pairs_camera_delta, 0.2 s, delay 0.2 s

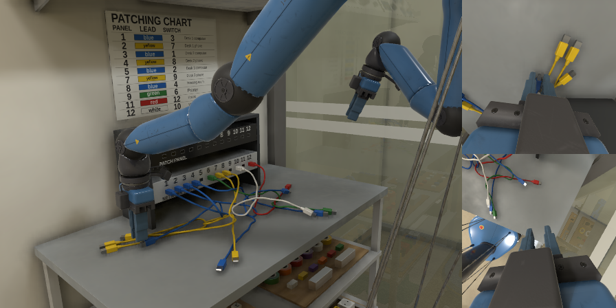R 379 -123 1165, -30 85 43, 13 -40 90, 24. L -224 195 910, 1 97 22, -60 -17 78, 16. Base. Camera 437, -4 -97 -24

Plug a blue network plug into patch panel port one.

R: position x=+0 y=+0 z=+0 | L: position x=-3 y=+20 z=+2 rotation rx=+1.2 ry=-0.5 rz=-1.7 | base forward=+0 left=+0 turn_left=+0.0
